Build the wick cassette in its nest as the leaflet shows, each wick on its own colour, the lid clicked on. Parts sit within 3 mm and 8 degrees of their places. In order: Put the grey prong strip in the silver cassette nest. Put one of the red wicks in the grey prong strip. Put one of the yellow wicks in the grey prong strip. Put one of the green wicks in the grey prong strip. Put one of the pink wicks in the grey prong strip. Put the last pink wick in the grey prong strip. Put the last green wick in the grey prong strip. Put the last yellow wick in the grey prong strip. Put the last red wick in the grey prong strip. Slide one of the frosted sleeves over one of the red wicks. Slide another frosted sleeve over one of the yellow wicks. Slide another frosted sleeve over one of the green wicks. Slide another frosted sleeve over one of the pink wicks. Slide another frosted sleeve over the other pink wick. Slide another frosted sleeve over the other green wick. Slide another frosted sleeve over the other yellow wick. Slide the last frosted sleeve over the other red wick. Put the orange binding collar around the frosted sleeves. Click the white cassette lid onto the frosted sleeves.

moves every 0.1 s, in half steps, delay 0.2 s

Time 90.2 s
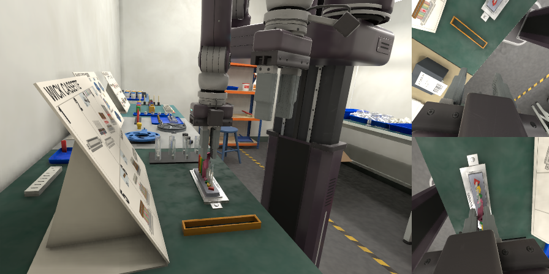C514 R501552395500600500404500474013e500425390 L527517352500600500575500566050e537391360

R501520502
R498518501
R499516503
R501510502
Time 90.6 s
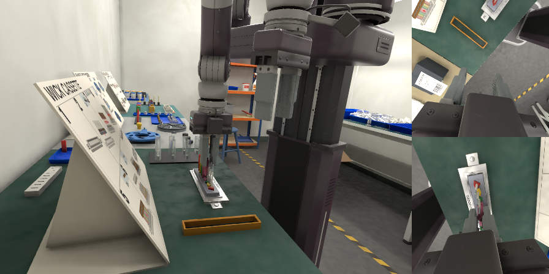C514 R501556395500600500404500474013e500429389 L527517352500600500575500566050e537391360

R501506502
hold
hold
hold
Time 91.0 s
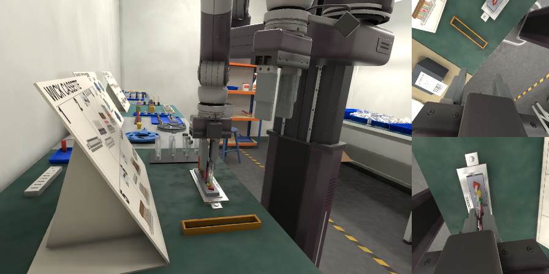C514 R501558395500600500404500474013e500431389 L527517352500600500575500566050e537391360

hold
R499500503500500500514
R499500503500500500509
hold
hold
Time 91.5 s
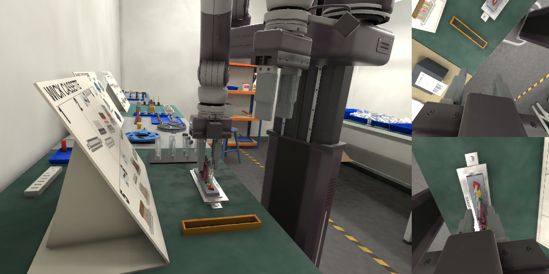C514 R501558395500600500404500474022e500432389 L527517352500600500575500566050e537391360

R501498502
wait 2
R501488502 Le509502509
R499474503
R499458503
R496450506500502500505
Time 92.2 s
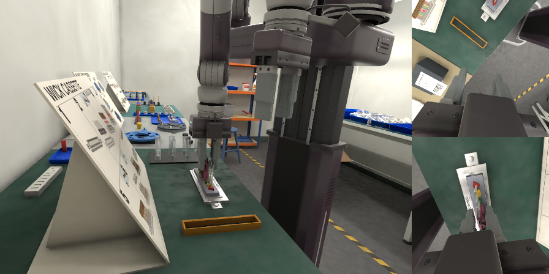C514 R501558395500600500404500474022e500431389 L527517352500600500575500566050e537391361

R468452522500508500500
R438458541500518500500
R426474558500524500497
R427488569500524500500
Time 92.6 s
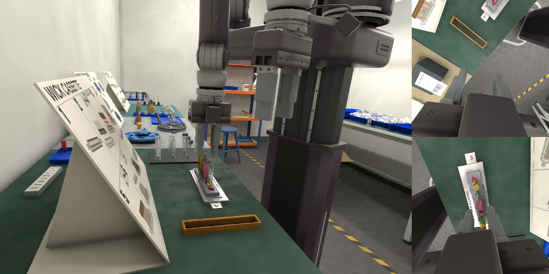C514 R497547398500600500403500478027e492419394 L527517352500600500575500566050e538391361

R431496578501524502500
R431496578501526502500
R431498578503526501500
R432498575503524501500
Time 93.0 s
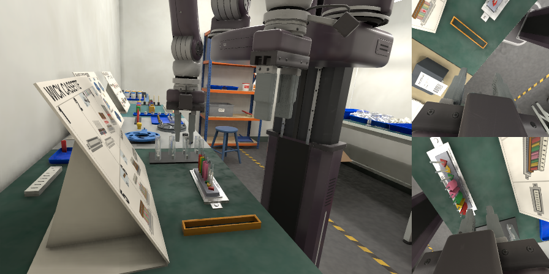C514 R481544412501600499400500495024e472418406 L527517352500600500575500566050e538391361

R432498575501524502500
R430496576501526502500
R431498578502526504500
R432500575504524503500
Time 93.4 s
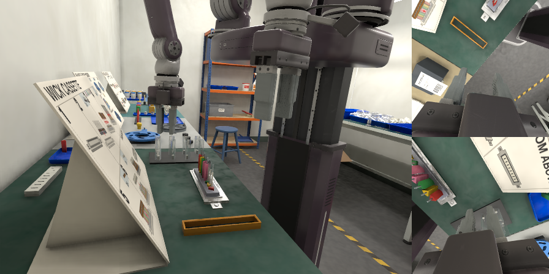C514 R466544427501600499401501513024e455417425 L527517352500600500575500566050e538391361

R430504558503526501500
R429508537503532501500
R428516513501536502500
R430520494501538502500
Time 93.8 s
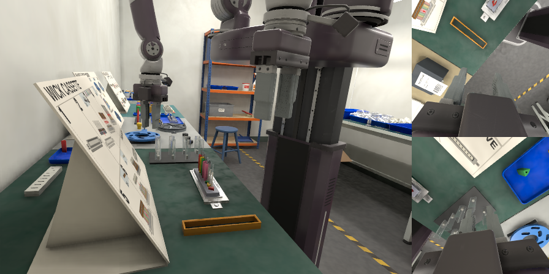C514 R451544441501600499405501532024e447418441 L527517353500600500575500566050e538391361

R431520487501538502500
R432518484501538502500
R435518485500536500500e494530501 Le499500498
R443520488500530500500
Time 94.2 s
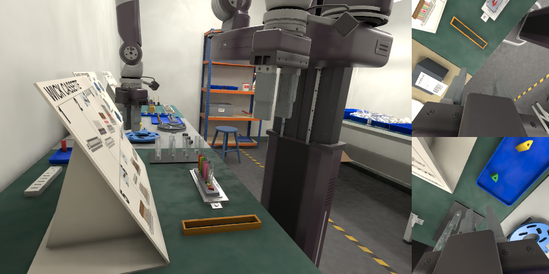C514 R436549439500600500418500557024e443423442 L527517353500600500575500566050e538391361

R460522491501518502500
R480524490
R492522493499502503500
R498514496
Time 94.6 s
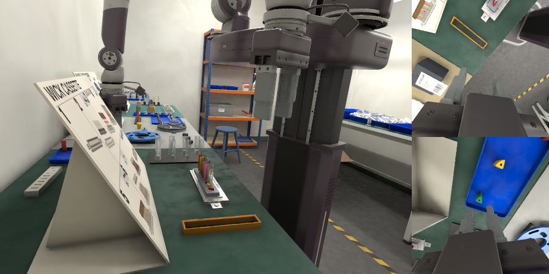C514 R425554437500600501429500571024e441430441 L527517353500600500575500566050e538391361

R500506500
hold
hold
hold
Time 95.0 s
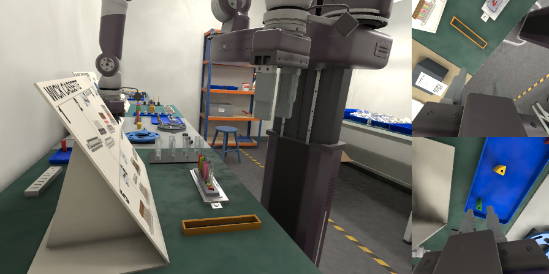C514 R424557436500600500430500571024e441432441 L527517353500600500575500566050e538391361

hold
R502498499
R504498498
R504498498
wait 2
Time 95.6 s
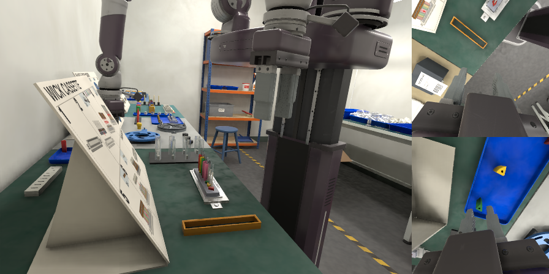C514 R424557436500600500430500571024e441432440 L527517353500600500575500566050e538391361

R503502501500502500503
R504508500
R506514499500504500500
R505518497500504500496
R504520498
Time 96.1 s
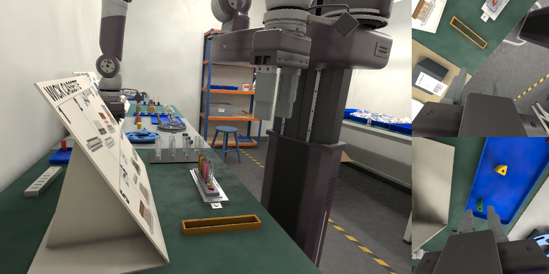C514 R425559435500600500431500572027e441433440 L527517353500600500575500566050e538391361

R502518499
R503514501
R500508500
R502504499
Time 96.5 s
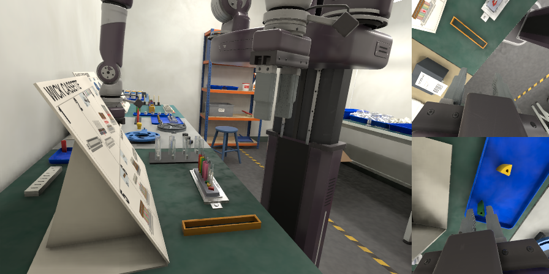C514 R425562435500600500432500573023e441437440 L527517353500600500575500566050e538391361

hold
R503498501500502500503
hold
R501498502500500500496
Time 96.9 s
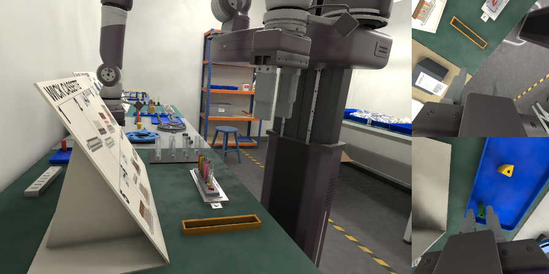C514 R425563435500600500432500573023e440438440 L527517353500600500575500566050e538391361

hold
hold
R502498499
hold
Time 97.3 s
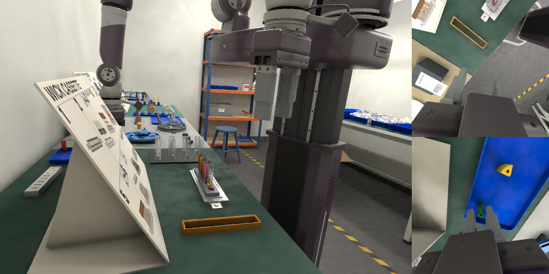C514 R425563435500600500432500573022e440438440 L527517353500600500575500566050e538391361

hold
R503498501500500500496
hold
R503498501500500500496
hold
R502498499500500500496
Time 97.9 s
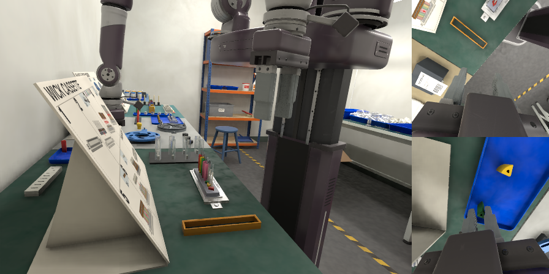C514 R425563435500600500432500573014e440438440 L527517353500600500575500566050e538391361

hold
R503498501500500500496
hold
hold
R500498500
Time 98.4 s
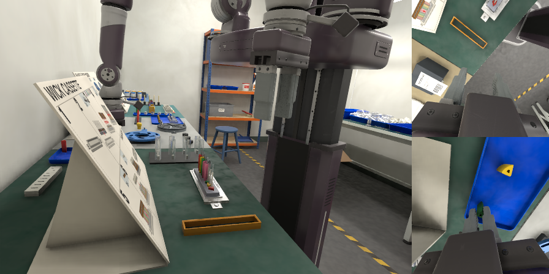C514 R425563435500600500432500573013e440438440 L527517353500600500575500566050e538391361

hold
R502492499
R503480501
R503460501
R503438501
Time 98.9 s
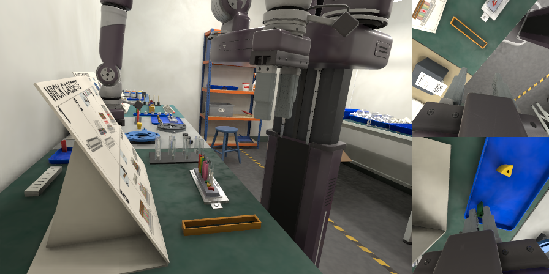C514 R425562435500600500432500573013e441436440 L527517353500600500575500566050e538391361

R510432506500506500500
R524444513500518500500
R536456518500528500500
R540462523500534500500
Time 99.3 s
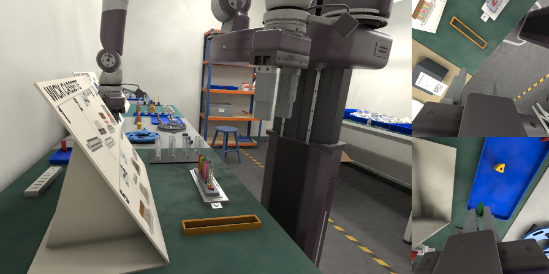C514 R426551436499600500434500576013e443424441 L527517353500600500575500566050e538391361

R542468522499536498500
R542474517499536498500
R541482511500536500500
R538490506502536499500
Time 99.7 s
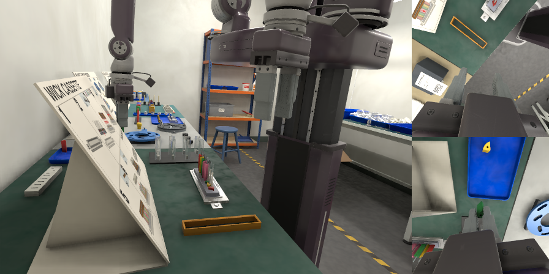C514 R434543440499600500455500589013e447416444 L527517353500600500575500566050e538391361

R537494502501536497500
R534496501499536498500
R534496501500536500500
R535496503500536500500
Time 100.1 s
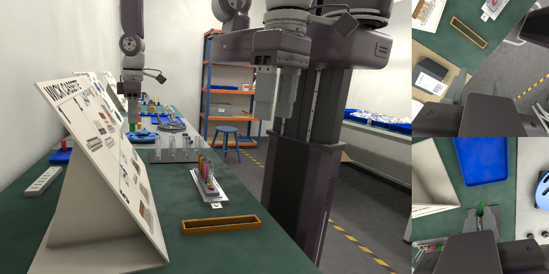C514 R442541441500600500481500598013e451415444 L527517353500600500575500566050e538391361

R535494503500536500500
R532494502500536500500
R538496491500536500500
R545498469500536500500
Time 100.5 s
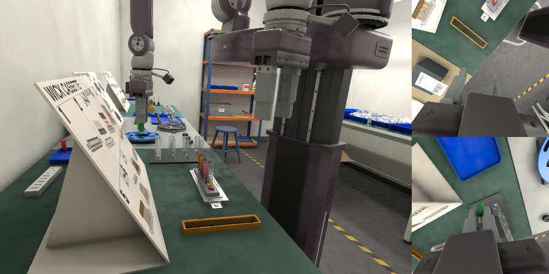C514 R449541442500600501508499600013e458414444 L527517353500600500575500566050e538391361

R552498452498536501500
R555498444497536499500
R554498442497536499500
R553498441499536498500
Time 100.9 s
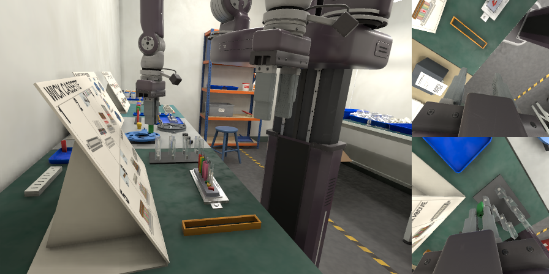C514 R458541435499600501534499594013e468414437 L527517353500600500575500566050e538391361

R552498442497536499500
R553496441497534499500
R553494441497534499500
R553496441497536499500
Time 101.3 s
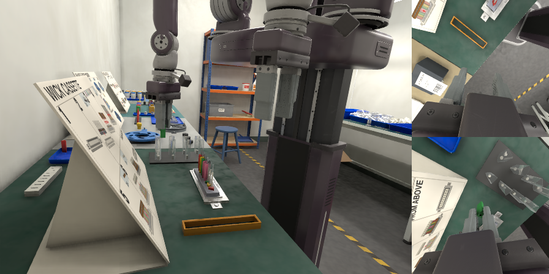C514 R468541424500600501555499583013e475414429 L527517353500600500575500566050e538391361

R553496441497536499500
R555496444499536498500
R557496443499536498500
R556498442497536499500
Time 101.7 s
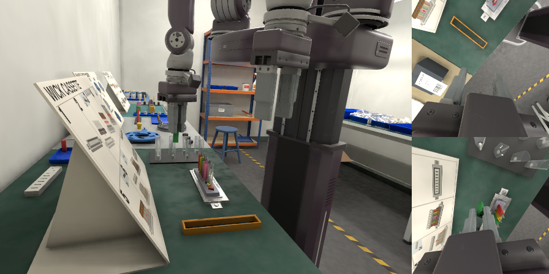C514 R479540412499600501575500566013e485413419 L527517353500600500575500566050e538391361

R555498444497534499500
R553498450497530499500
R551500458499526498500
R548504461499524498500
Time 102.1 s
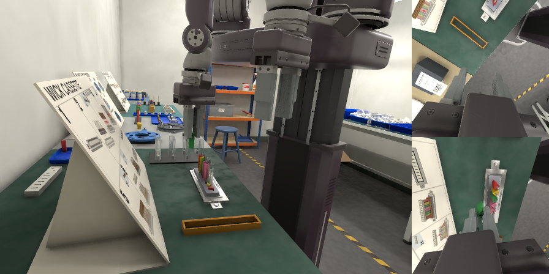C514 R493540399499600501591500541013e497413406 L527517352500600500575500566050e538391361

R539508470499518498500
R524512482497510499500
R510512493497506499500
R502508499
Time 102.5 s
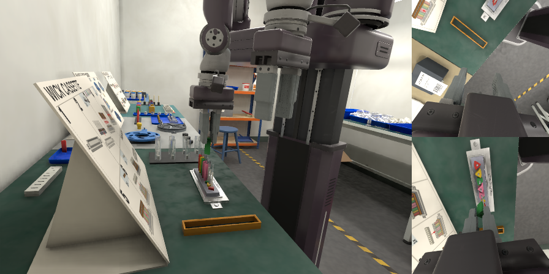C514 R502541392500600501596500527013e504415400 L527517352500600500575500566050e538391361

R499506503500500500500
R499502503
hold
hold
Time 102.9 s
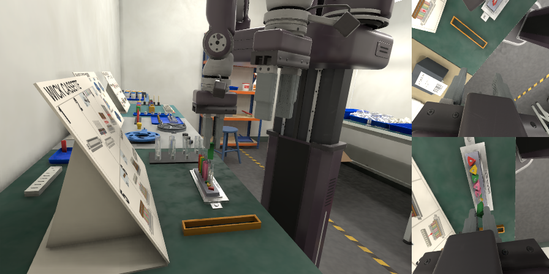C514 R502543392500600500597500525013e504417400 L527517352500600500575500566050e538391361

hold
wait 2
R500500504
hold
hold
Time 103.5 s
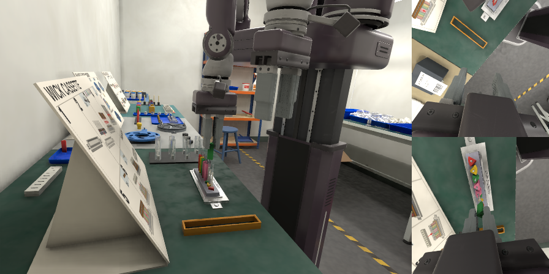C514 R502543391500600500597500525013e504417400 L527517352500600500575500566050e538391361

hold
R499500503
R496502502
hold
hold
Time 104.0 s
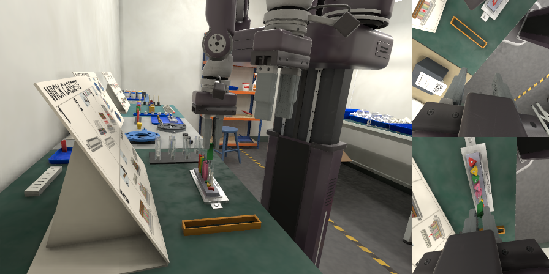C514 R502544392500600500597500525013e503417400 L527517352500600500575500566050e538391361

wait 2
R503500501
R501502502
R501504502
R500504504
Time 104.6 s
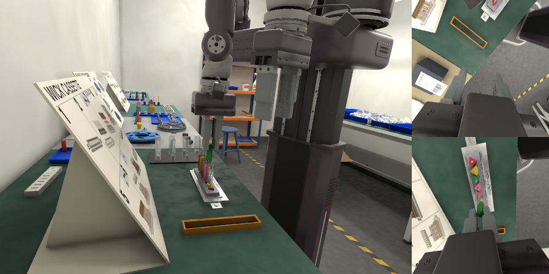C514 R502544391500600500597500525013e503418400 L527517352500600500575500566050e538391361

R500504504
R499506503
R501508502
R501510502
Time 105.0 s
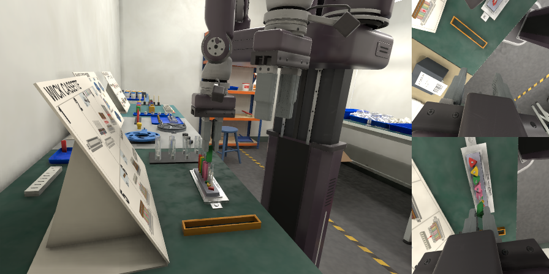C514 R501545392500600500597500525013e503419400 L527517352500600500575500566050e538391361

R501510502
hold
R500500504
hold
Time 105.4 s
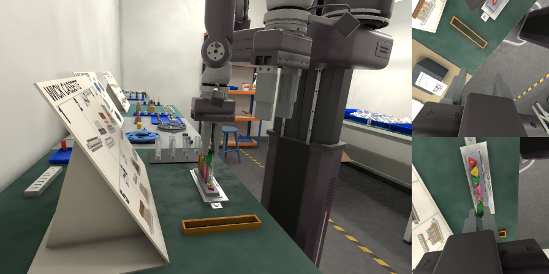C514 R502547392500600501597500525013e503421400 L527517352500600500575500566050e538391361

hold
R500500500
hold
R503504501
